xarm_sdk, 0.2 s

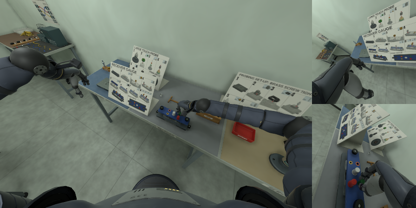R 543 -168 88, 3 3 -100, 87 49 4, 7, tips 15 34 124, 24 55 126, 6 56 126, -10 43 56, -22 41 51. L 518 360 333, 0 0 -100, -99 -17 0, 73, tips 15 -3 125, 24 -91 126, 6 -91 126, -10 -40 66, -21 -39 59. Base. Head 0 50. Camera 127 0 679, 64 0 -77, 0 -100 0
right.set_servo_cartesian([543.3, -168.2, 87.6, 177.9, -0.5, 119.2])
right.set_gripper_position(63)
right.move_thumb(14.9, 33.6, 124.4)
right.move_index(23.9, 55.2, 126.1)
right.move_middle(6.2, 56.2, 126.0)
right.move_ring(-10.0, 43.2, 55.9)
right.move_little(-21.7, 41.4, 50.9)
left.set_servo_cartesian([518.3, 359.5, 333.2, 179.9, -0.3, -80.2])
left.set_gripper_position(648)
left.move_thumb(14.8, -2.8, 124.7)
left.move_index(24.2, -91.0, 125.7)
left.move_middle(6.4, -90.9, 125.9)
left.move_ring(-9.7, -39.9, 65.9)
left.move_little(-21.1, -39.0, 59.4)
base.move(0.0, 0.0, 0.0)
head.move(0.0, 49.9)

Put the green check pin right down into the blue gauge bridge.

right.set_servo_cartesian([543.4, -168.1, 84.4, 177.9, -0.5, 119.2])
right.set_gripper_position(0)
right.move_thumb(15.3, 46.8, 120.3)
right.move_index(22.2, 48.2, 123.7)
right.move_middle(5.9, 49.0, 122.9)
right.move_ring(-10.1, 43.5, 55.7)
right.move_little(-21.3, 41.4, 50.8)
left.set_servo_cartesian([518.3, 359.7, 333.1, 179.9, -0.3, -80.2])
left.move_thumb(14.9, -3.0, 124.7)
left.move_index(24.1, -91.8, 125.7)
left.move_middle(6.3, -91.7, 125.9)
left.move_little(-20.9, -39.0, 59.4)
